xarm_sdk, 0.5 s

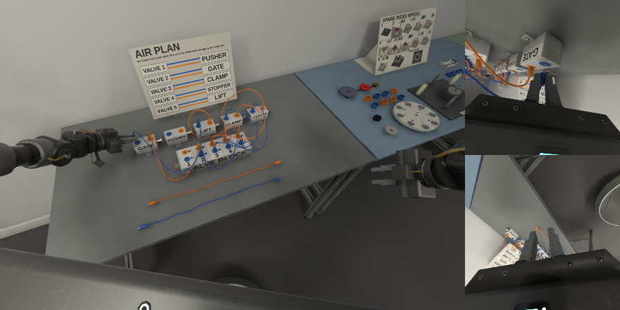R 471 -344 248, 41 28 -87, -89 -6 -45, 22. L 634 498 87, 70 -42 -58, 52 86 0, 11. Base. Camera 123 10 749, 59 8 -81, 14 -99 0
right.set_servo_cartesian([471.3, -344.2, 248.1, -152.7, 13.2, -79.6])
right.set_gripper_position(172)
left.set_servo_cartesian([634.3, 498.2, 86.6, -179.9, 54.5, 149.1])
left.set_gripper_position(88)
base.move(0.0, 0.0, 0.0)

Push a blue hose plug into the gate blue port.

right.set_servo_cartesian([471.3, -344.3, 248.0, -152.7, 13.2, -79.6])
left.set_servo_cartesian([634.4, 498.2, 78.5, -179.9, 54.5, 149.1])
left.set_gripper_position(2)
